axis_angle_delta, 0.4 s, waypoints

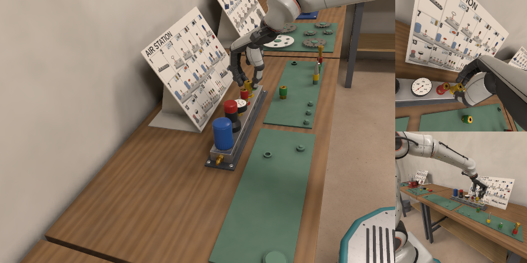R 663 -119 89, -2 -1 -100, 89 -45 -1, 27, tips 21 43 176, 34 91 178, 9 91 178, -14 58 82, -31 58 74. Base. Camera 396 801 598, 38 -72 -58, -92 -37 -13

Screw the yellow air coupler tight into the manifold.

position: 0.0 -0.1 0.1; rotation: 0.03 -0.03 1.00 23.9; gripper: 2.8; thumb: 0.0 0.0 0.0; index: 0.0 0.0 0.0; middle: 0.0 0.0 0.0; ring: 0.0 -0.2 1.0; little: 0.1 -0.2 0.8
base: 0.0 0.0 0.0
